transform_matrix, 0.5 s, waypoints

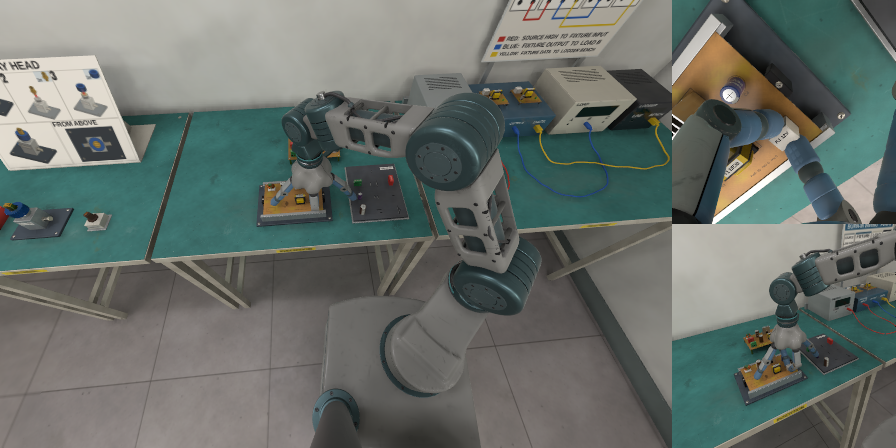R 431 257 49, 0 0 -100, -99 -16 0, 9, tips 0 -14 157, 107 0 151, 0 14 156, -114 0 147. Camera 7 168 649, 50 4 -86, 7 -100 0
matrix: 0.161 -0.987 0.001 0.431 -0.987 -0.161 -0.003 0.257 0.003 0.000 -1.000 0.049; gripper: 0.009; thumb: 0.000 -0.014 0.157; index: 0.107 0.000 0.151; middle: 0.000 0.014 0.156; ring: -0.114 0.000 0.147

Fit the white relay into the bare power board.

matrix: 0.161 -0.987 0.000 0.431 -0.987 -0.161 -0.004 0.257 0.004 0.001 -1.000 0.049; gripper: 0.017; thumb: 0.000 -0.018 0.158; middle: 0.000 0.017 0.157; ring: -0.114 0.000 0.146
